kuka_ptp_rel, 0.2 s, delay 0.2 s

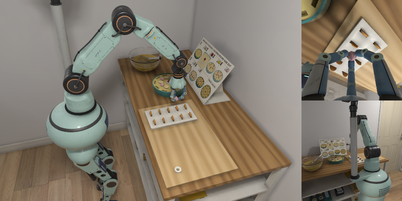R joints 5 33 98 0 44 75, 518 -47 111, 1 -1 -100, 17 -98 1, 22, tips 0 -19 146, 16 9 146, -17 9 146. Torso joints 320. Base. Camera 104 -980 921, 21 74 -63, 96 -27 0

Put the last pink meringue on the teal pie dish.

PTP_REL {A1 -5.29, A2 2.46, A3 -4.34, A4 -0.14, A5 2.21, A6 8.52}
GRIP(6.8)
